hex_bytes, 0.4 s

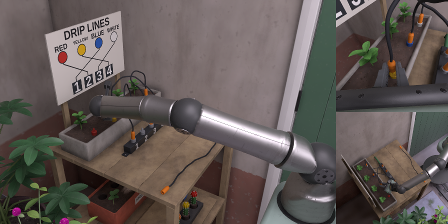R -223 667 1157, 1 55 83, 100 0 -2, 15. Base. Camera 790, 0 50 86, 100 -1 0

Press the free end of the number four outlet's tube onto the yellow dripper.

7C3804824803859803FFF800800800
